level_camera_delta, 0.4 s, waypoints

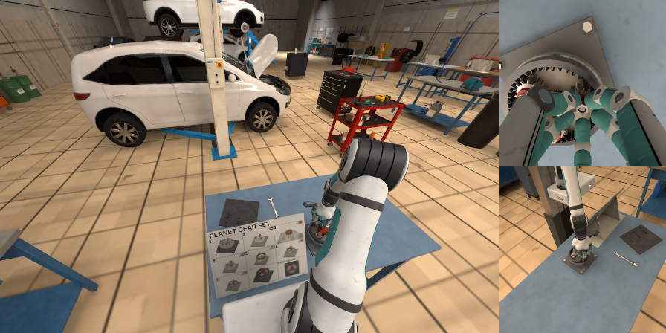R 370 783 511, 0 100 0, 88 0 47, 18, tips 0 -17 147, 16 -5 146, 10 14 147, -10 14 146, -17 -6 146. Base. Camera 883, 0 63 78, 100 0 0

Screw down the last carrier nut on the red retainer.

R500500500500404500501i500500500m500500500r500499500l500500500 B500500500
